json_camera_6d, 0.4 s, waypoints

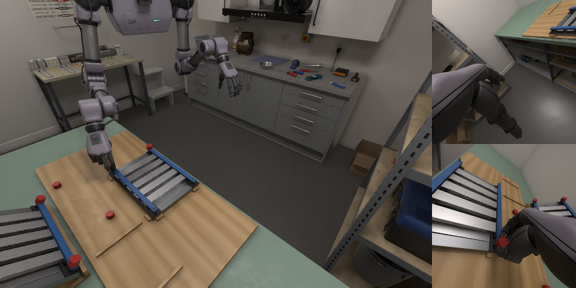R -416 79 827, -2 80 60, 43 55 -72, 18, tips 14 31 124, 22 64 125, 5 65 126, -11 40 59, -27 38 54. L 54 -278 1083, -2 80 60, -56 -50 66, 96, tips 15 12 123, 26 -105 124, 5 -106 125, -16 -106 122, -40 -102 103. Base. Camera 634, 2 -80 -60
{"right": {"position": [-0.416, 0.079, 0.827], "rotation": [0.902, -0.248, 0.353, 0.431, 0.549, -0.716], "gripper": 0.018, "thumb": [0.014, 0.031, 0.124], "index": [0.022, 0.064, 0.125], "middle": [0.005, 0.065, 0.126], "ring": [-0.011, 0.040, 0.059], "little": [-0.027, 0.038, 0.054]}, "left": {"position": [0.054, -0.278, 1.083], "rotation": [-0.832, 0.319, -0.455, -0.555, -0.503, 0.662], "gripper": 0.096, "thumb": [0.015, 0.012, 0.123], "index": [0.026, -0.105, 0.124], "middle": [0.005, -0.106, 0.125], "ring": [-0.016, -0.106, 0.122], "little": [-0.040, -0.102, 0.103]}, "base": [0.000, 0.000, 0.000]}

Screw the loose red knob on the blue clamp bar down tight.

{"right": {"position": [-0.414, 0.079, 0.827], "rotation": [0.893, 0.280, -0.352, -0.449, 0.520, -0.727], "gripper": 0.004, "thumb": [0.016, 0.044, 0.120], "index": [0.022, 0.059, 0.123], "middle": [0.005, 0.056, 0.122], "ring": [-0.012, 0.042, 0.056], "little": [-0.027, 0.039, 0.052]}, "left": {"position": [0.054, -0.277, 1.082], "rotation": [-0.832, 0.319, -0.455, -0.555, -0.503, 0.662], "gripper": 0.096, "thumb": [0.015, 0.012, 0.123], "index": [0.026, -0.105, 0.124], "middle": [0.005, -0.106, 0.125], "ring": [-0.016, -0.106, 0.122], "little": [-0.040, -0.102, 0.103]}, "base": [-0.001, 0.000, 0.000]}
